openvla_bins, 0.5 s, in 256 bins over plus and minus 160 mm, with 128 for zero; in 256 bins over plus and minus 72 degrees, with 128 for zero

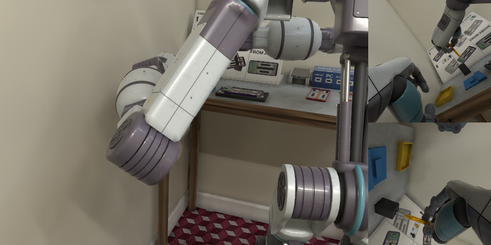R 123 -290 1527, 22 -7 97, -97 -13 21, 2, tips 21 45 153, 34 68 155, 8 68 154. L -59 -153 1407, 2 43 90, -17 89 -42, 15, tips 24 -33 133, 26 -83 135, 8 -54 93. Base. Camera 1254, 3 -93 -37

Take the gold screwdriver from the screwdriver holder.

131 142 118 130 127 129 0 128 128 128 128 128 128 128 128 128 128 128 128 128 128 128 33 128 128 128 128 128 128 128 128 128 128 128 128
